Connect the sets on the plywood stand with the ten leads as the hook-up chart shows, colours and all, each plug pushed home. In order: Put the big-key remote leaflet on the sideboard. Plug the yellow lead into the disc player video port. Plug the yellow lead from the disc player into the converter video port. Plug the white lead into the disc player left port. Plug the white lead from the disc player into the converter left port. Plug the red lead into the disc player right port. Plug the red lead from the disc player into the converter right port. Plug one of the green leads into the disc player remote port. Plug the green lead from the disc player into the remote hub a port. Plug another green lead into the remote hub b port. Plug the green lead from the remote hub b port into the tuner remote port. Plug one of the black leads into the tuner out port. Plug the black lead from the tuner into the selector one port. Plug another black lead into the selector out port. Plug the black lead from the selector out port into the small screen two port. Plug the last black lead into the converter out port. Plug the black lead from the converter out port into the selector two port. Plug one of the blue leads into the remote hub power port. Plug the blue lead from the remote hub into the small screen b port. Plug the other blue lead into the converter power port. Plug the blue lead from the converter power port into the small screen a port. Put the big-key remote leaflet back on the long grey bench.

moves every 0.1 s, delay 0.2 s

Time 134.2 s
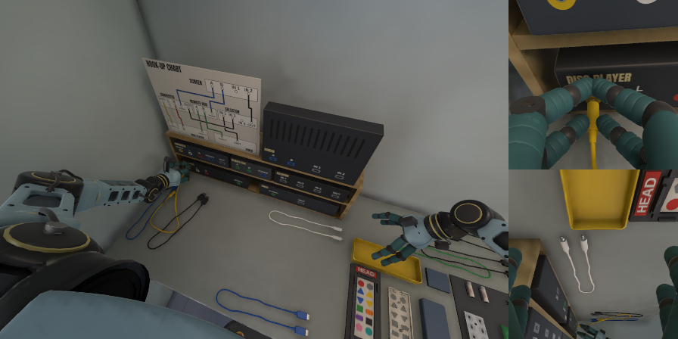C549 R592651311454587519463501407112t519434631i519566631m481566631r481434631e616575231 L426667393529544585592510463000t519504629i519495631m481490631r481510631e404582300 E526549

L500498500
L501498500
L500498499
L501498498
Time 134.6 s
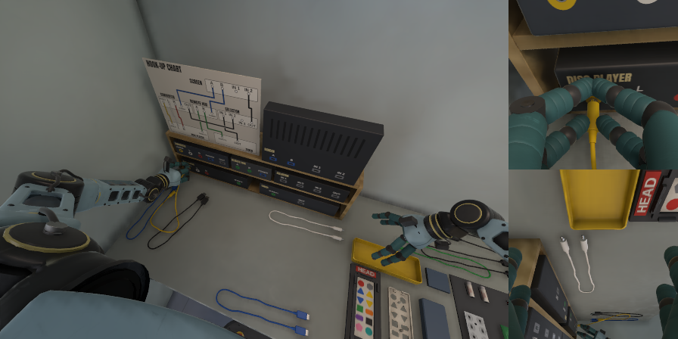C549 R592651311454587519463501407112t519434631i519566631m481566631r481434631e616575231 L426667393529544585592510463000t519504629i519495631m481490631r481510631e404582300 E526549

L501499499
L501500498
L500501497
L501501498
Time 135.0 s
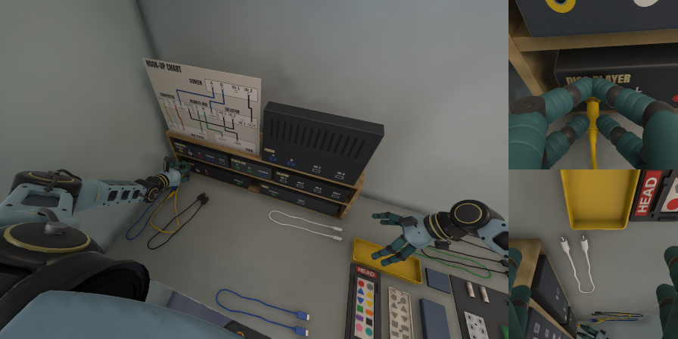C549 R592651311454587519463501407112t519434631i519566631m481566631r481434631e616575230 L427667393529544585592510463000t519504629i519495631m481490631r481510631e403581300 E526549

L501501500
L501500501
L502500502
L502500503
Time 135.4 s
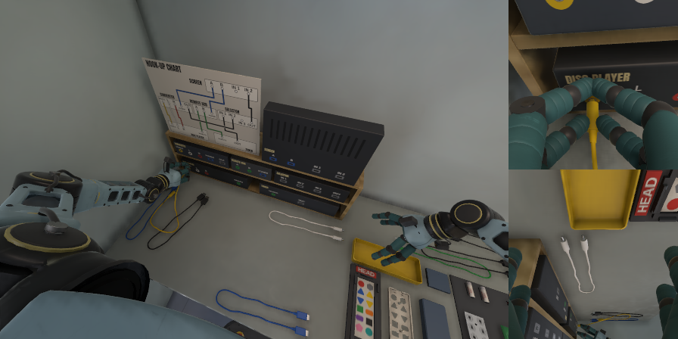C549 R592651311454587519463501407112t519434631i519566631m481566631r481434631e616575230 L427667393529544585592510463000t519504629i519495631m481490631r481510631e403582300 E526549

L502500502
hold
L501499501
L500499500
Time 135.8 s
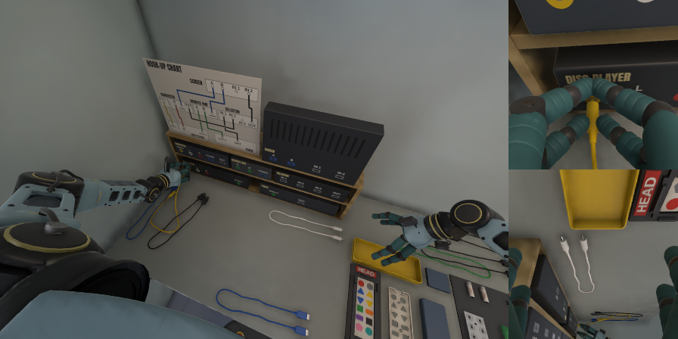C549 R592651311454587519463501407112t519434631i519566631m481566631r481434631e616575231 L427667394529544585592510463000t519504629i519495631m481490631r481510631e404582300 E526549

hold
L500498500
L500497500
hold
L500498499
